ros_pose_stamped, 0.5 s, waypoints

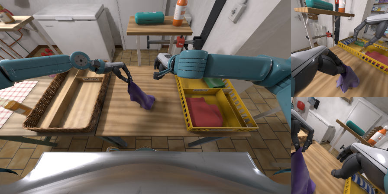R 482 -59 252, 23 19 -96, 96 13 26, 39, tips 15 20 124, 21 74 126, 4 74 125. L 475 84 202, -34 -61 -72, -89 46 4, 0, tips 14 -39 125, 21 -51 126, 4 -50 126. Base. Head 0 57. Camera 127 0 583, 54 0 -84, 0 -100 0
right_pose: {position: {x: 0.4819, y: -0.0585, z: 0.2524}, orientation: {x: 0.643, y: 0.751, z: 0.147, w: 0.027}}
right_gripper: {position: 0.0389}
right_thumb: {thumb_x: 0.0148, thumb_y: 0.0201, thumb_z: 0.1241}
right_index: {index_x: 0.0214, index_y: 0.0740, index_z: 0.1256}
right_middle: {middle_x: 0.0041, middle_y: 0.0740, middle_z: 0.1254}
left_pose: {position: {x: 0.4747, y: 0.0840, z: 0.2019}, orientation: {x: 0.488, y: -0.787, z: 0.182, w: 0.331}}
left_gripper: {position: 0.0000}
left_thumb: {thumb_x: 0.0140, thumb_y: -0.0386, thumb_z: 0.1251}
left_index: {index_x: 0.0213, index_y: -0.0511, index_z: 0.1258}
left_middle: {middle_x: 0.0040, middle_y: -0.0497, middle_z: 0.1263}
base: {forward: 0.0000, left: 0.0000, turn_left: 0.000}
head: {pan: 0.001, tilt: 1.000}

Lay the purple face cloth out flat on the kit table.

right_pose: {position: {x: 0.4587, y: -0.1425, z: 0.2137}, orientation: {x: 0.640, y: 0.680, z: 0.274, w: -0.229}}
right_gripper: {position: 0.0396}
right_thumb: {thumb_x: 0.0149, thumb_y: 0.0194, thumb_z: 0.1241}
right_index: {index_x: 0.0214, index_y: 0.0744, index_z: 0.1256}
right_middle: {middle_x: 0.0041, middle_y: 0.0744, middle_z: 0.1254}
left_pose: {position: {x: 0.4873, y: 0.0979, z: 0.3045}, orientation: {x: 0.614, y: -0.768, z: 0.137, w: 0.117}}
left_thumb: {thumb_x: 0.0164, thumb_y: -0.0585, thumb_z: 0.1178}
left_index: {index_x: 0.0199, index_y: -0.0396, index_z: 0.1211}
left_middle: {middle_x: 0.0046, middle_y: -0.0429, middle_z: 0.1228}
base: {forward: 0.0000, left: -0.0002, turn_left: 0.000}
